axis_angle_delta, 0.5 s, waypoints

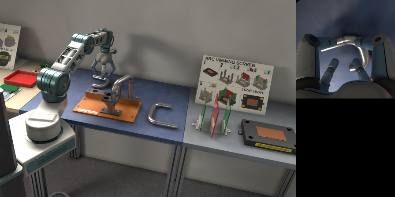R 689 282 922, -1 9 -100, -71 -70 -5, 60, tips 0 -40 158, 40 0 157, 0 38 157, -39 0 157. Base. Camera -450 -876 1695, 71 49 -50, 61 -79 9

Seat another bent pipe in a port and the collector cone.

position: 0.7 -0.1 -0.1; rotation: 0.87 0.22 -0.45 1.1; gripper: 6.1; thumb: 0.0 0.0 0.0; index: -0.1 0.0 -0.1; middle: 0.0 0.1 0.0; ring: -0.1 0.0 0.0
base: 0.0 0.0 0.0
